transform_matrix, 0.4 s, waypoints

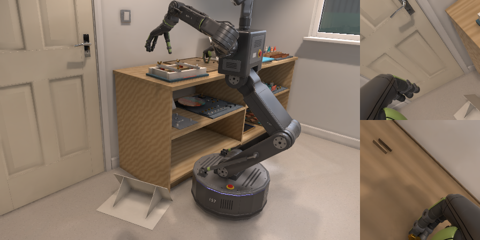R 544 -578 841, -1 1 -100, 100 -2 -1, 7, tips 16 35 124, 24 55 126, 6 59 126, -10 40 61, -21 40 55. L 282 431 1057, 0 0 -100, -100 0 0, 96, tips 15 12 123, 21 -106 124, 4 -106 125, -13 -107 122, -28 -104 102. Base. Camera -586 1580 1254, 50 -78 -37, -83 -55 3
right matrix: 0.019 1.000 -0.008 0.544 1.000 -0.019 0.005 -0.578 0.005 -0.008 -1.000 0.841; gripper: 0.007; thumb: 0.016 0.035 0.124; index: 0.024 0.055 0.126; middle: 0.006 0.059 0.126; ring: -0.010 0.040 0.061; little: -0.021 0.040 0.055
left matrix: -0.001 -1.000 -0.001 0.282 -1.000 0.001 0.005 0.431 -0.005 0.001 -1.000 1.057; gripper: 0.096; thumb: 0.015 0.012 0.123; index: 0.021 -0.106 0.124; middle: 0.004 -0.106 0.125; ring: -0.013 -0.107 0.122; little: -0.028 -0.104 0.102
base: 0.000 0.000 0.000

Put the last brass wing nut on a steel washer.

right matrix: 0.019 1.000 -0.009 0.544 1.000 -0.019 0.006 -0.578 0.005 -0.009 -1.000 0.843; gripper: 0.000; thumb: 0.016 0.044 0.122; index: 0.023 0.052 0.125; middle: 0.006 0.052 0.123; ring: -0.010 0.041 0.058; little: -0.021 0.040 0.052
left matrix: -0.001 -1.000 -0.001 0.282 -1.000 0.001 0.004 0.431 -0.004 0.001 -1.000 1.057
